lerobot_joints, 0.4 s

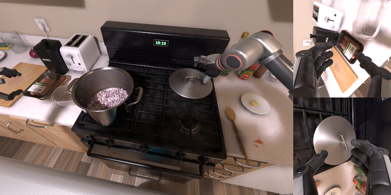R joints 62 39 -53 101 -126 77 -135, 656 -147 1135, 57 25 -78, 81 1 59, 52, tips 0 -42 145, 23 28 147, 0 28 147, -23 28 147. L joints -31 43 54 132 59 -69 18, 421 639 1152, 80 8 -60, -56 -27 -78, 53, tips 0 42 145, 23 -28 147, 0 -28 147, -23 -28 147. Torso joints 831. Camera 124 13 1554, 61 11 -78, 18 -98 0
{"right_j1.pos": 62.4, "right_j2.pos": 38.7, "right_j3.pos": -52.8, "right_j4.pos": 100.7, "right_j5.pos": -125.8, "right_j6.pos": 76.7, "right_j7.pos": -135.4, "right_grip.pos": 42, "right_thumb_x.pos": 0.0, "right_thumb_y.pos": -42.3, "right_thumb_z.pos": 145.3, "right_index_x.pos": 23.0, "right_index_y.pos": 27.7, "right_index_z.pos": 146.6, "right_middle_x.pos": 0.0, "right_middle_y.pos": 27.7, "right_middle_z.pos": 146.6, "right_ring_x.pos": -23.0, "right_ring_y.pos": 27.7, "right_ring_z.pos": 146.6, "left_j1.pos": -31.4, "left_j2.pos": 42.5, "left_j3.pos": 53.9, "left_j4.pos": 132.0, "left_j5.pos": 59.4, "left_j6.pos": -69.4, "left_j7.pos": 17.9, "left_grip.pos": 42, "left_thumb_x.pos": 0.0, "left_thumb_y.pos": 42.4, "left_thumb_z.pos": 145.3, "left_index_x.pos": 23.0, "left_index_y.pos": -28.1, "left_index_z.pos": 147.0, "left_middle_x.pos": 0.0, "left_middle_y.pos": -28.1, "left_middle_z.pos": 147.0, "left_ring_x.pos": -23.0, "left_ring_y.pos": -28.1, "left_ring_z.pos": 147.0, "t1.pos": 830.5}

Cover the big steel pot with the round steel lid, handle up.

{"right_j1.pos": 61.7, "right_j2.pos": 36.4, "right_j3.pos": -59.4, "right_j4.pos": 94.6, "right_j5.pos": -136.9, "right_j6.pos": 70.3, "right_j7.pos": -143.1, "right_grip.pos": 30, "right_thumb_x.pos": 0.0, "right_thumb_y.pos": -34.5, "right_thumb_z.pos": 145.2, "right_index_x.pos": 23.0, "right_index_y.pos": 25.1, "right_index_z.pos": 146.6, "right_middle_x.pos": 0.0, "right_middle_y.pos": 25.1, "right_middle_z.pos": 146.6, "right_ring_x.pos": -23.0, "right_ring_y.pos": 25.1, "right_ring_z.pos": 146.6, "left_j1.pos": -34.9, "left_j2.pos": 32.2, "left_j3.pos": 48.8, "left_j4.pos": 132.8, "left_j5.pos": 46.3, "left_j6.pos": -56.1, "left_j7.pos": 1.9, "left_grip.pos": 29, "left_thumb_x.pos": 0.0, "left_thumb_y.pos": 32.0, "left_thumb_z.pos": 145.4, "left_index_x.pos": 23.0, "left_index_y.pos": -24.1, "left_index_z.pos": 147.0, "left_middle_x.pos": 0.0, "left_middle_y.pos": -24.1, "left_middle_z.pos": 147.0, "left_ring_x.pos": -23.0, "left_ring_y.pos": -24.1, "left_ring_z.pos": 147.0, "t1.pos": 830.6}
